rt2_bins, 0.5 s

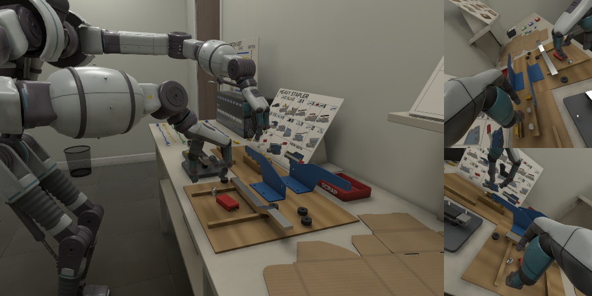R 616 -404 76, 3 1 -100, 99 14 3, 44, tips 22 4 153, 23 83 155, 8 54 93. L 792 -181 132, -2 3 -100, -45 89 3, 7, tips 21 -39 153, 24 -78 155, 9 -54 93. Camera 534 -1143 385, 14 95 -30, 99 -14 0

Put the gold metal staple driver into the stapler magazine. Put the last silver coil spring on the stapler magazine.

0 128 128 117 128 128 128 202 128 142 128 128 128 128 128 128 128 131 85 105 132 130 106 240 128 128 128 128 128 128 128 128 128
